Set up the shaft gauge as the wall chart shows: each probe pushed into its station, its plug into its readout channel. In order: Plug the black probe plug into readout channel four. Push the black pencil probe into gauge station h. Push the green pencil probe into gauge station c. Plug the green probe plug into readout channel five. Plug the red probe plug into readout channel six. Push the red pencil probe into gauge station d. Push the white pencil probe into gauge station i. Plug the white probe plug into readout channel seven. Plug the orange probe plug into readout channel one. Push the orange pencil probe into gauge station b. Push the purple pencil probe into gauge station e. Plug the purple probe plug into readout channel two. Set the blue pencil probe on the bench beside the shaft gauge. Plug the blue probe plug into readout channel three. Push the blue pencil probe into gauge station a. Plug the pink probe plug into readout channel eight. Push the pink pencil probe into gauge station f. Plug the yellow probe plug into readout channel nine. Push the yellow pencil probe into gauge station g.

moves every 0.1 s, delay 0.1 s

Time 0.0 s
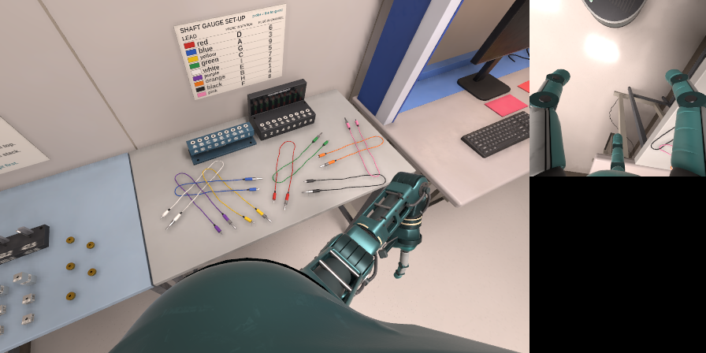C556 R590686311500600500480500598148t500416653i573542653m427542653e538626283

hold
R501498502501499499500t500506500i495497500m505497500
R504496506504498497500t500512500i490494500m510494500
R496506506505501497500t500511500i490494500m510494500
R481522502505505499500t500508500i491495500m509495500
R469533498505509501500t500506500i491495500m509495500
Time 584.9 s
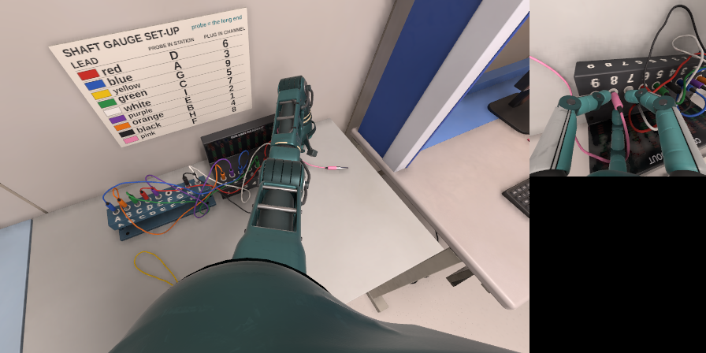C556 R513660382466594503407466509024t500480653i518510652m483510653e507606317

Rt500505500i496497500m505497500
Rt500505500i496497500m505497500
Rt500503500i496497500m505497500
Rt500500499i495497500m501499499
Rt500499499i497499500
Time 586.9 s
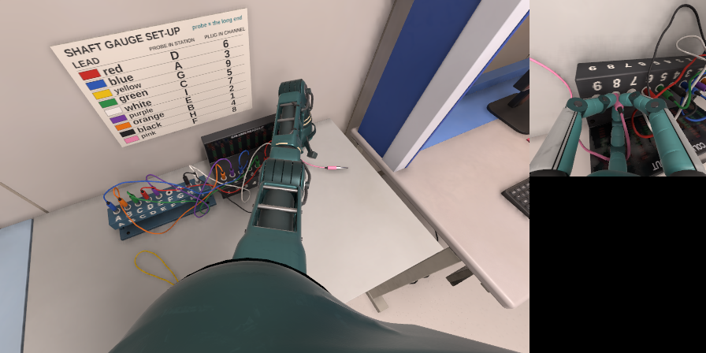C556 R514662383466594504406466508006t500489651i510506651m490506652e507605318

hold
hold
R499511500
R499508500
R499505500
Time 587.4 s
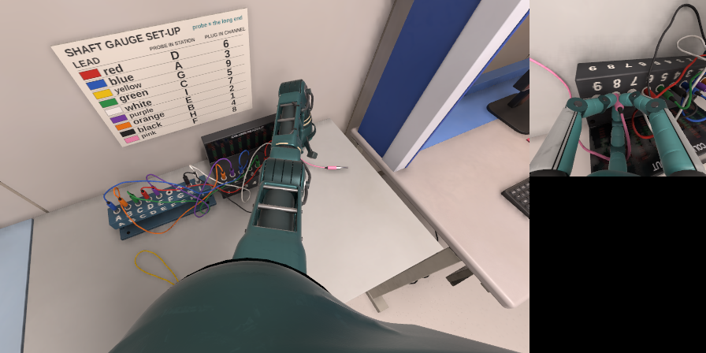C556 R514662383466594504406466508006t500489651i510505651m490506652e507606318

R499502500
R499501500
R499500500
R499499500
Rt500527483i469482473m535480470
Rt500522487i475485480m529483478
Rt500524485i472484477m532482475
R500499500t500527482i469482473m535480470
Rt500530480i466481469m537479466
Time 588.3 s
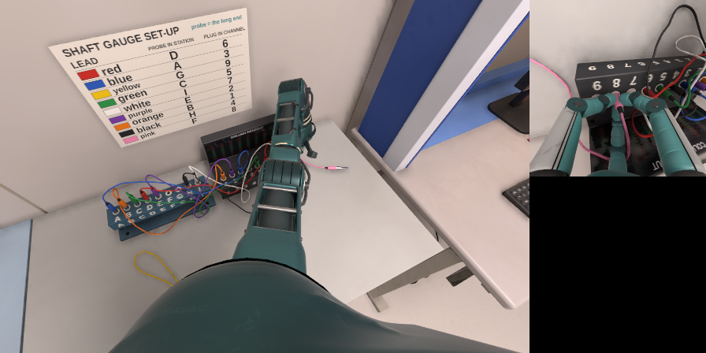C557 R514662382466594503406466509006t500489651i509505651m490506652e507606317

Rt500529481m537479467
Rt500521487i475485479m528484477
R499500500t500504496i493496494m509495493
Rt500492500i507504500m494503499
Rt500491501i509505501m492505500
Rt500491502i509505502m492505501
R500499499t500496501i505503501m493504501
R501498499t500500501i501501501
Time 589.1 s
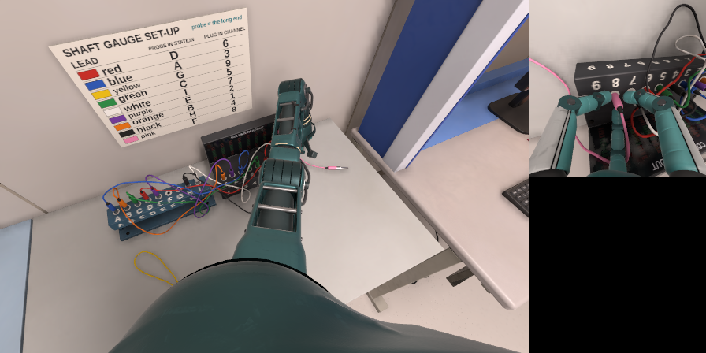C556 R513662382466594503406466509026t500478652i518511652m482510652e507606317

R501496500t500501500
R502490500m499501501
R503484500
R504480500m500500501
R505479499m501499500
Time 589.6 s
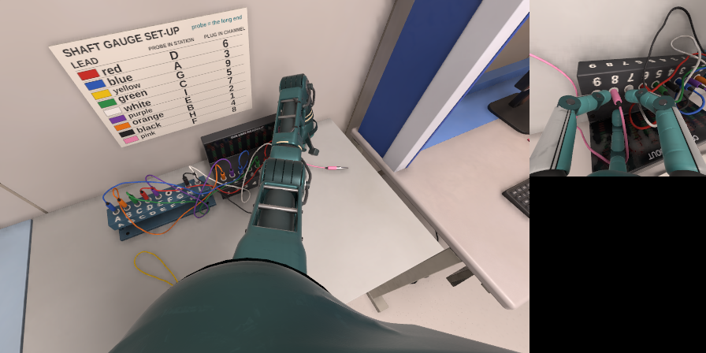C557 R515656382466594503407466509027t500479652i519511653m479512653e508605317

R504484499
R502491500m502499499
hold
hold
hold
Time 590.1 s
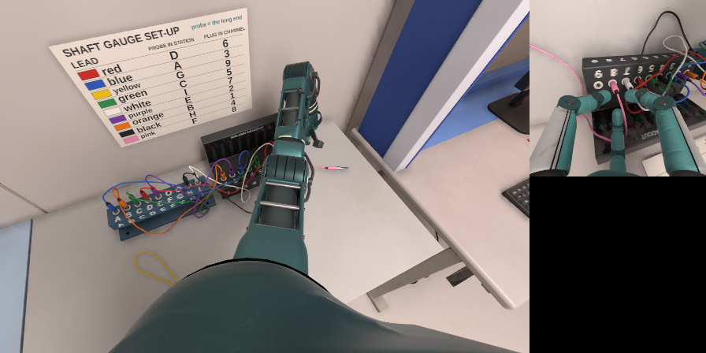C557 R516650382466594503406466509026t500479652i519511653m481511652e509603318

hold
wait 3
R502491500501499498500t500498500i502501500m499501500
R506484501501499496500
R511489501502497492500t500498500
R516498502503495487500
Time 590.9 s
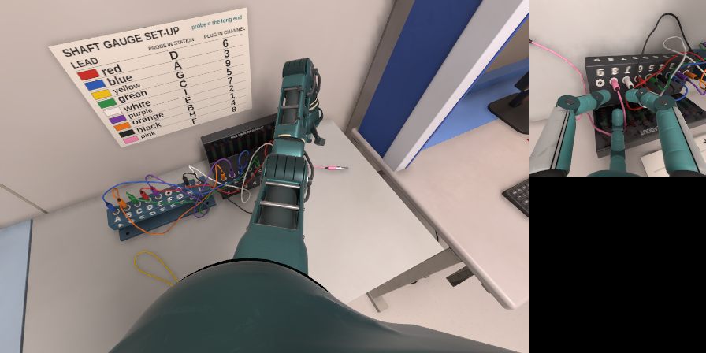C557 R518646382470595504405470507029t500477652i520512653m481511652e508603318

R519504502503495484500
R520506503503494482500
R519506502503494482500
R518507501504494482500
R516509500504494482500
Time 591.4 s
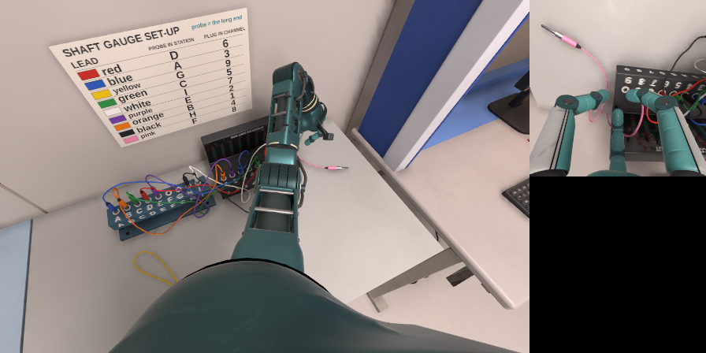C557 R529649383500600508400500495030t500477653i520512653m480511652e504610314

R515510499503494482500
R514511499503494482500
R513512498503493482500
R513513497503493482500
R512513496504493482500
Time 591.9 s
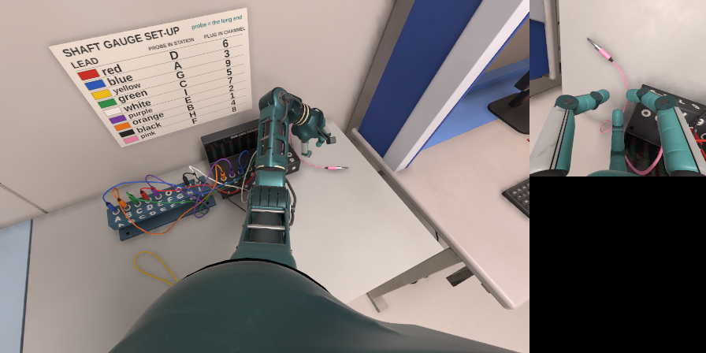C557 R538655383531594515407533484030t500477653i520512653m480511652e500621306

R511513495504493482500
R512512494504493482500
R512510493503493482500
R512508493503493483500
R510507494502494484500
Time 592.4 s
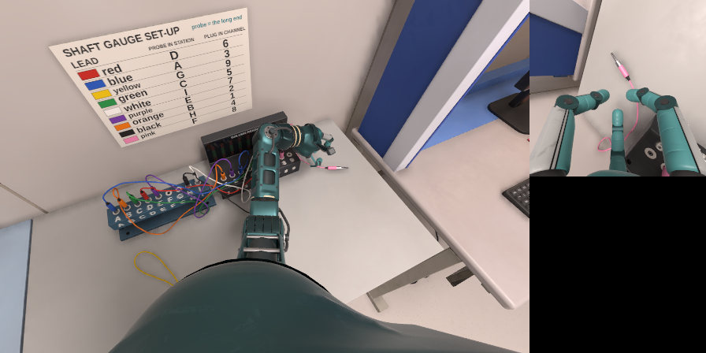C556 R545660381555579526424560477030t500477653i520512653m480511652e498630296

R507508494501494486500
R503512495501495490500
R502515497500496494500
R501514499500498497500
R501510499
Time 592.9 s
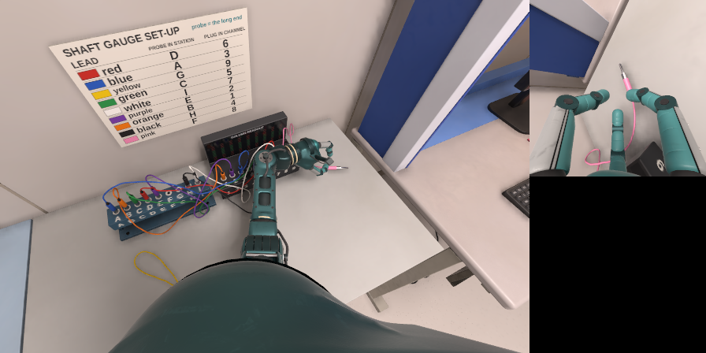C556 R549666378568565534442576471030t500477653i520512653m480511652e498636288

R500505500
hold
hold
hold
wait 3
R510506502
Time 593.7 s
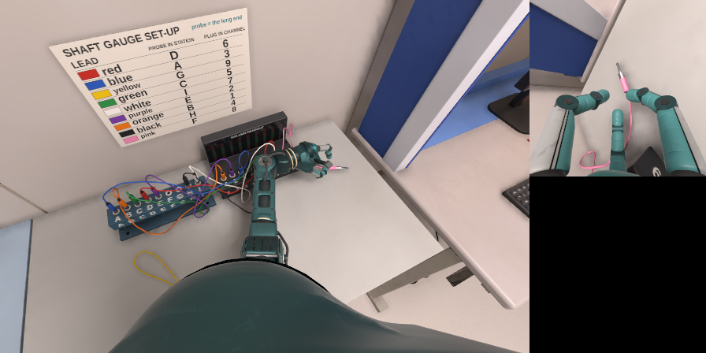C557 R549668378568565534442576471030t500477653i520512653m480511652e498636288

R519511504
R523513505
R522513504
R515514503
R507512503
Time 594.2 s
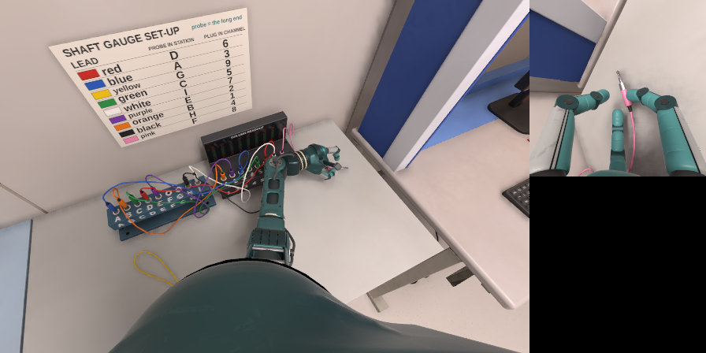C557 R558674380568565534442576471030t500477653i520512653m480511652e502633292

R503510501
R501508500
R500506500
R499505500500500500500
hold
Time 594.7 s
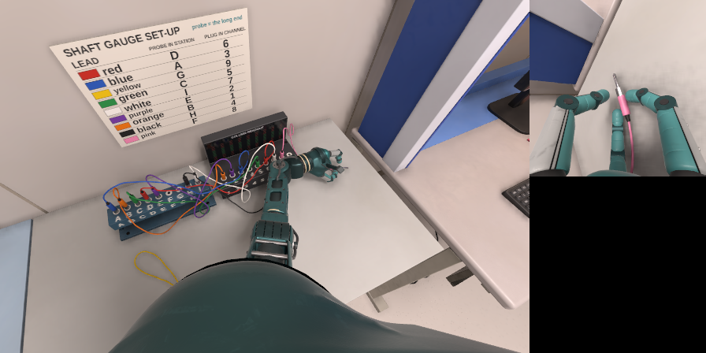C556 R560677381569564534443577471029t500477653i519511652m481511652e503631295

Rm499501501
hold
Rm498501501
R500504500i502501501
Ri503502501m497502501
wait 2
Rt500506500i496498501m503498501
Rt500511500i491495501m509495501
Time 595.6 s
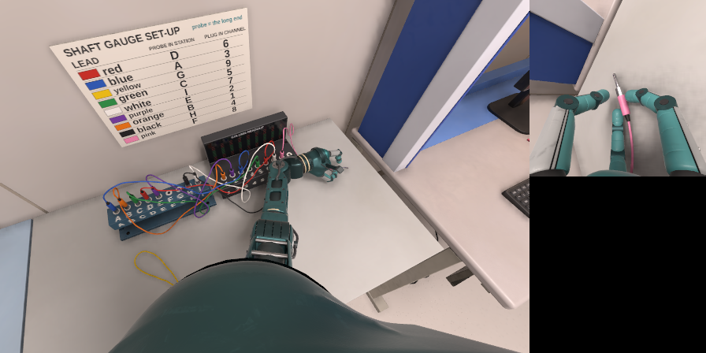C556 R560677381569564534443577471028t500477653i519511652m481511652e503631295

Ri493496500m507496500
Rt500504498i495497497m505497497
Rt500505496i491495494m509495494
Rt500509494i485491490m515491490
Ri485491490
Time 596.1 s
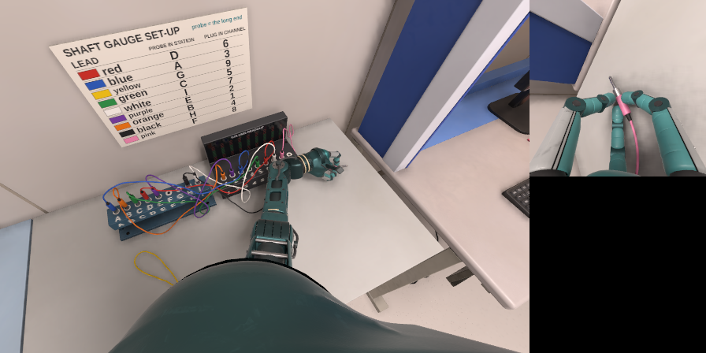C556 R560678381569564534443577471010t500489650i512507651m487507651e503631295

hold
Rt500501499i486492491
hold
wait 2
R500496500
R500491500
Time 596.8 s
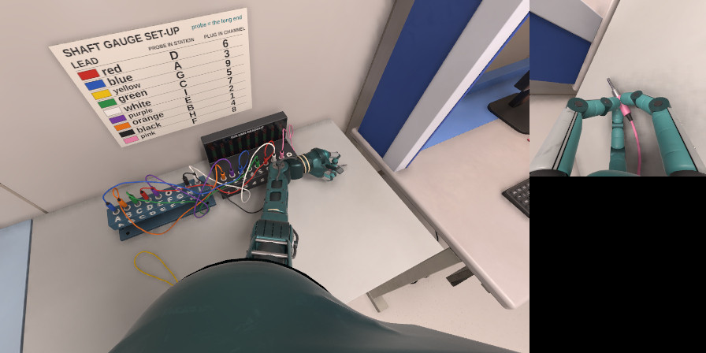C557 R560678381569564534442577471005t500495646i512507651m488507651e503631294

R500488500
R500486499
R500482500
R500480500
R500483500
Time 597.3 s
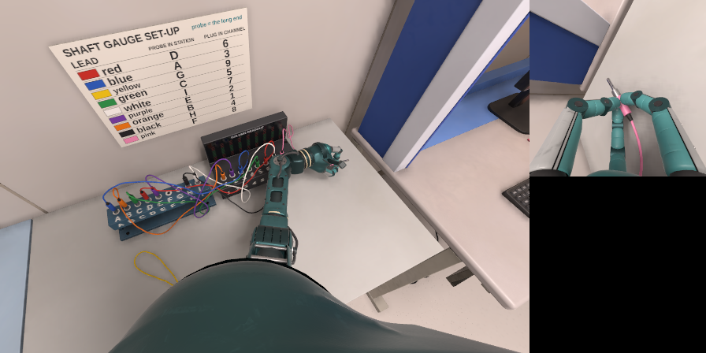C556 R560669381569564534442577471005t500495646i512507651m488507651e502633292

R500487500
R500490500
R500494500
R500497500
hold
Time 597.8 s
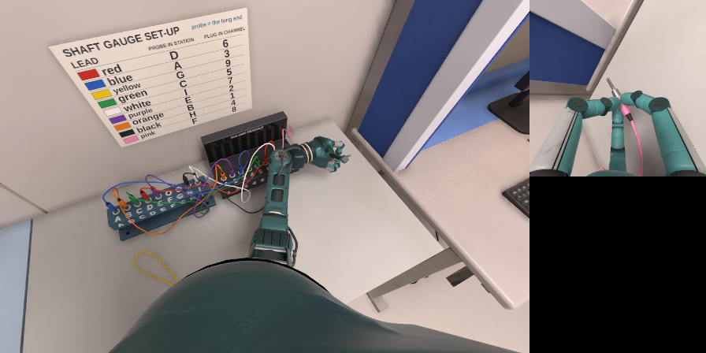C556 R560665381569564534442577471005t500495646i512507651m488507651e502634291

hold
hold
R500498500
R500492500e500493500
R500485500e500484500
R500478500e500479499
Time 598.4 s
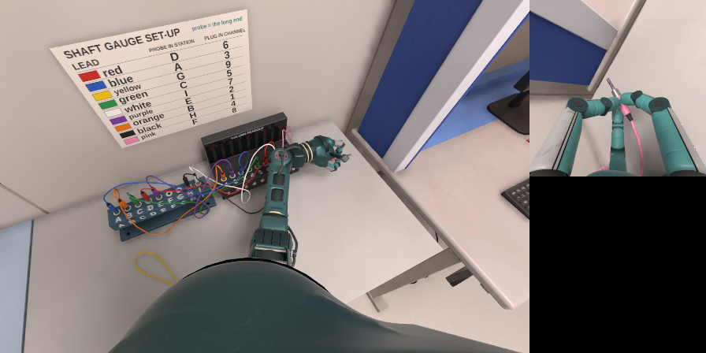C557 R560664381569564534443577471005t500495646i512507651m488507651e502634291

R500474499e500479499
R500475499e500479499
R500477500e500479500
R500480500e500480500
R499481500e500480500
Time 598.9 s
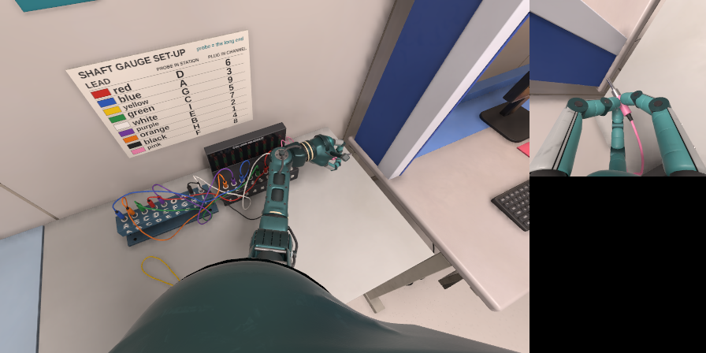C556 R560663381569564534443577471005t500495646i512507651m488507651e502634291

R499480500e500480500
R500480500e500480500
R500483500e500480500
R500490500e500483501
hold
